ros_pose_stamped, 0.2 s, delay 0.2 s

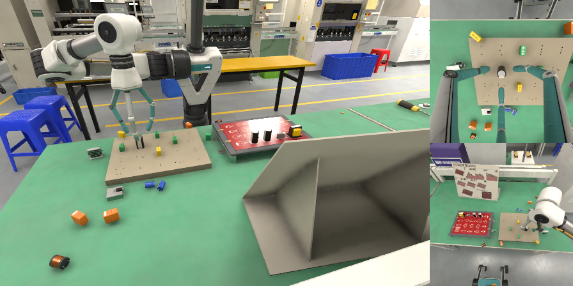R 523 -309 61, 0 0 -100, 53 85 0, 63, tips 0 -37 200, 33 19 199, -33 19 199. Base. Camera 1186 -255 398, -81 26 -53, 30 95 0
pose: {position: {x: 0.5231, y: -0.3088, z: 0.0607}, orientation: {x: 0.277, y: 0.961, z: 0.000, w: 0.000}}
gripper: {position: 0.0626}
thumb: {thumb_x: 0.0000, thumb_y: -0.0375, thumb_z: 0.1995}
index: {index_x: 0.0328, index_y: 0.0189, index_z: 0.1990}
middle: {middle_x: -0.0327, middle_y: 0.0188, middle_z: 0.1992}
base: {forward: 0.0000, left: 0.0000, turn_left: 0.000}

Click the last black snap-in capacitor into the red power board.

pose: {position: {x: 0.5235, y: -0.3082, z: 0.0460}, orientation: {x: 0.277, y: 0.961, z: -0.003, w: 0.003}}
gripper: {position: 0.0466}
thumb: {thumb_x: 0.0000, thumb_y: -0.0272, thumb_z: 0.1996}
index: {index_x: 0.0242, index_y: 0.0139, index_z: 0.1990}
middle: {middle_x: -0.0241, middle_y: 0.0137, middle_z: 0.1992}
base: {forward: -0.0001, left: 0.0000, turn_left: 0.000}
